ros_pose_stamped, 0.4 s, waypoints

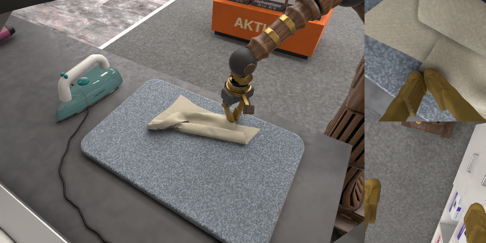R 363 24 1151, 0 0 -100, 0 100 0, 100. L 449 510 946, 0 0 -100, 50 87 0, 1. Camera 281 1039 1532, 38 -55 -75, -84 -54 -3
right_pose: {position: {x: 0.3632, y: 0.0239, z: 1.1509}, orientation: {x: 0.000, y: 1.000, z: -0.002, w: 0.001}}
right_gripper: {position: 0.1000}
left_pose: {position: {x: 0.4489, y: 0.5098, z: 0.9456}, orientation: {x: 0.259, y: 0.966, z: -0.002, w: 0.002}}
left_gripper: {position: 0.0006}

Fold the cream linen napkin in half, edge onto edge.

right_pose: {position: {x: 0.3636, y: 0.0245, z: 1.1508}, orientation: {x: 0.000, y: 1.000, z: -0.002, w: 0.001}}
left_pose: {position: {x: 0.4466, y: 0.5174, z: 0.9576}, orientation: {x: 0.259, y: 0.966, z: -0.002, w: 0.002}}
left_gripper: {position: 0.0000}
